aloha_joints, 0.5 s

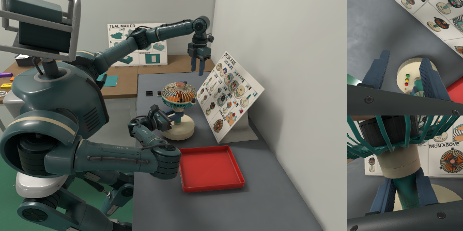R joints 77 2 -113 110 -21 -84 -72, 435 151 105, 87 49 -2, 49 -87 -2, 29. L joints 106 43 -87 70 97 -108 57, 540 307 231, -1 1 -100, 47 -88 -1, 46. Torso joints 306. Base. Camera 332 -642 673, 8 80 -59, 100 -10 1
[1.854, 0.749, -1.521, 1.227, 1.687, -1.879, 0.992, 0.42, 1.346, 0.029, -1.974, 1.913, -0.374, -1.471, -1.256, 0.26, 0.306, 0.000, 0.000, 0.000]

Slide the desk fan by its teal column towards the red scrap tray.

[1.853, 0.748, -1.522, 1.224, 1.687, -1.879, 0.990, 0.42, 1.305, 0.044, -1.994, 1.897, -0.395, -1.581, -1.239, 0.01, 0.305, 0.000, 0.000, 0.000]
